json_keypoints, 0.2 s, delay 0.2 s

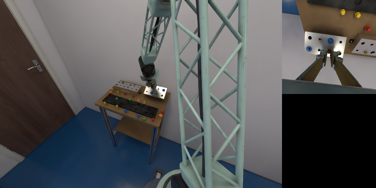R 726 -194 997, 38 -39 -84, 71 71 -1, 12. Base. Head -21 39. Camera 60 179 1523, 72 -28 -63, -36 -93 0
{"arm": {"points": [679.6, -147.1, 1097.1, 714.2, -205.3, 996.8, 737.0, -182.7, 996.6]}, "base": [0.0, 0.0, 0.000], "head": [-0.367, 0.682]}

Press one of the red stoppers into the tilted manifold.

{"arm": {"points": [680.9, -148.3, 1094.6, 716.2, -205.9, 994.3, 737.6, -184.6, 994.1]}, "head": [-0.365, 0.683]}
